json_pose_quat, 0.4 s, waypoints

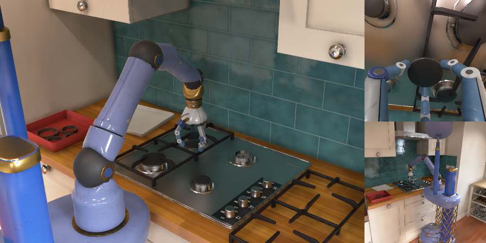R 576 82 73, 0 0 -100, 35 94 0, 71, tips 0 -43 147, 38 22 147, -39 22 147. Base. Camera -610 -919 882, 68 60 -42, 65 -76 -3
{"arm": {"position": [0.576, 0.082, 0.073], "rotation": [0.002, 0.179, 0.984, 0.002], "gripper": 0.071, "thumb": [0.000, -0.043, 0.147], "index": [0.038, 0.022, 0.147], "middle": [-0.039, 0.022, 0.147]}, "base": [0.000, 0.000, 0.000]}

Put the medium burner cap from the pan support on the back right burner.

{"arm": {"position": [0.674, -0.032, 0.077], "rotation": [0.000, 0.315, 0.949, -0.001], "gripper": 0.056, "thumb": [0.000, -0.038, 0.146], "index": [0.031, 0.018, 0.146], "middle": [-0.031, 0.017, 0.146]}}
